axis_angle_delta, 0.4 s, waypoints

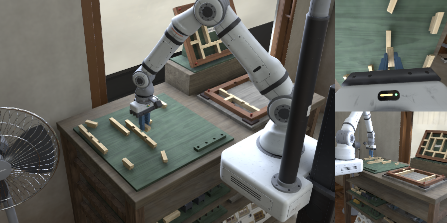R 559 256 96, 0 0 -100, -10 100 0, 15. Camera -490 996 996, 65 -53 -54, -63 -78 1

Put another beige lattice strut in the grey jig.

position: -2.3 -16.6 0.4; rotation: 0.00 0.01 1.00 28.3; gripper: 0.0
